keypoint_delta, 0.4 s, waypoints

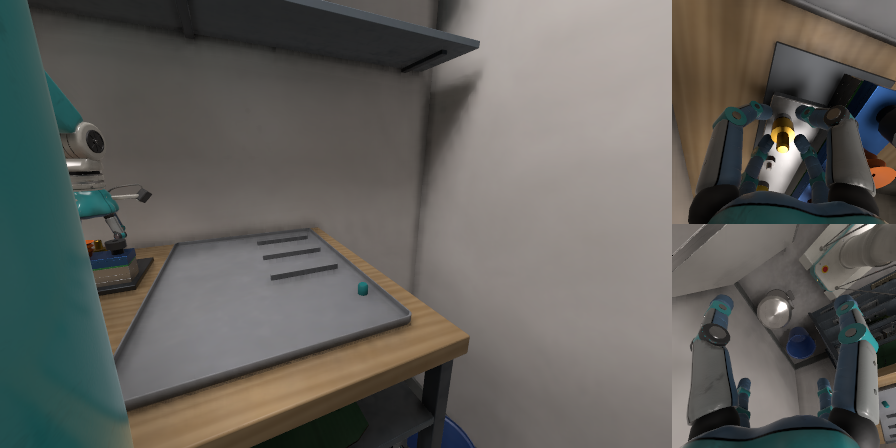R 400 74 7, 0 100 0, -64 0 77, 126, tips 0 -73 123, 72 0 123, 0 72 123, -72 0 123. L -478 188 486, 0 100 0, 100 0 -9, 38, tips 0 26 123, 26 0 123, 0 -25 123, -26 0 123. Base. Head 50 15. Camera 1116, 0 26 97, 100 0 0

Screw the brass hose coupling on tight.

R500500500500500500500500500t500500500i500500500m500500500 L499500499468500511532500490t500489499i487500499m500512499r513500499 B500500500
